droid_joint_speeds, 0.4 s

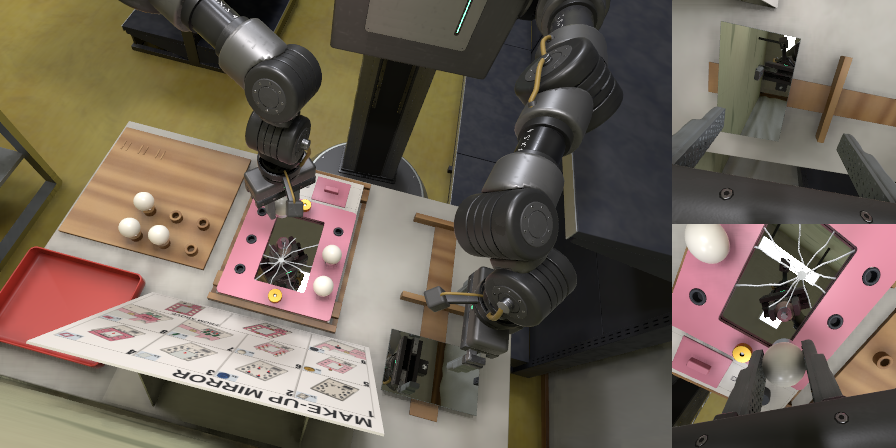R joints 111 24 -114 102 -71 15 125, 527 -187 108, 0 0 -100, 67 -74 0, 35. L joints 105 -9 -146 29 -70 58 -143, 698 147 147, 0 -1 -100, -100 9 0, 110. Torso joints 657. Base. Camera 899 -81 767, -48 0 -88, -18 98 10

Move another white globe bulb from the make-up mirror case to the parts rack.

[0.04, 0.41, -0.12, -0.06, -0.06, -0.02, -0.48, 0.74, 0.00, 0.00, 0.01, 0.00, -0.01, -0.01, -0.01, 0.00, 0.000, 0.000, 0.000, 0.000]
